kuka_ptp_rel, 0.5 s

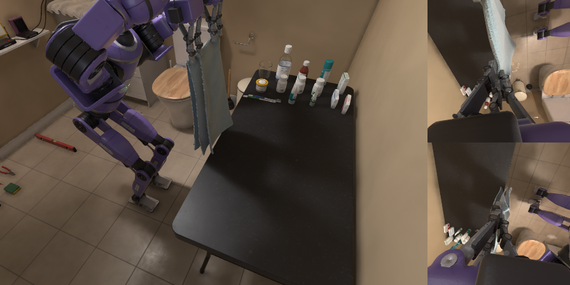R joints 163 71 -78 104 -57 107 -16, 479 -84 475, 17 0 -99, -99 0 -17, 0. L joints 154 69 -65 104 120 -113 -13, 481 84 475, 16 0 -99, -99 0 -16, 2. Torso joints 304. Camera 811 -735 833, -26 64 -72, 93 38 0

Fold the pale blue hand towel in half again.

R: PTP_REL {A1 -2.58, A2 3.13, A3 5.13, A4 12.34, A5 -3.38, A6 -3.34, A7 7.39}
L: PTP_REL {A1 -0.69, A2 4.01, A3 1.84, A4 13.19, A5 -1.99, A6 5.13, A7 6.77}
L: GRIP(0.0)
